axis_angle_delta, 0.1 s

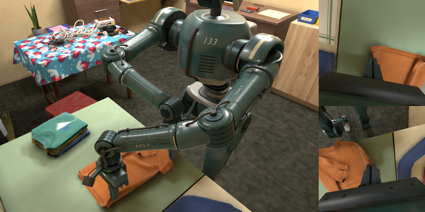R 340 120 80, 1 7 -100, 0 100 7, 3. L 578 91 49, 11 10 -99, 1 -100 -10, 2. Base. Camera 747 508 738, -52 -59 -61, -75 66 -1

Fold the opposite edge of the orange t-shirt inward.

right position: 0.0 -2.7 1.2; rotation: 1.00 0.05 0.01 3.2; gripper: 0.0
left position: -0.1 -1.4 0.5; rotation: 0.96 -0.28 -0.02 4.2; gripper: 0.0
base: 0.0 0.0 0.0
